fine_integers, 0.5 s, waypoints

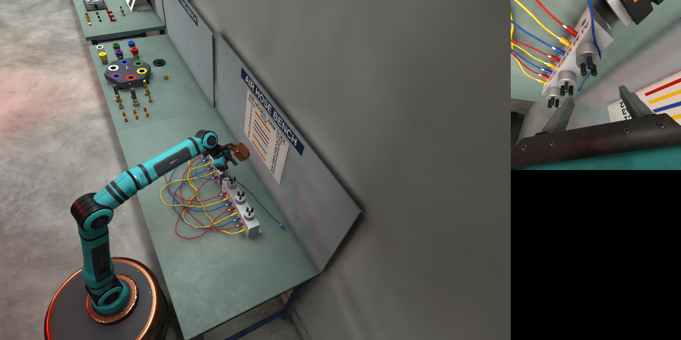R 818 -30 225, 38 -44 -81, 76 65 1, 82. Base. Camera 204 -811 1450, 45 45 -77, 78 -62 9
81824,-2971,22517,10665,23174,-3378,8214,0,0,0

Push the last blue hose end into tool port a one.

83920,-19886,20830,15158,21027,-4836,9114,10,3,-3
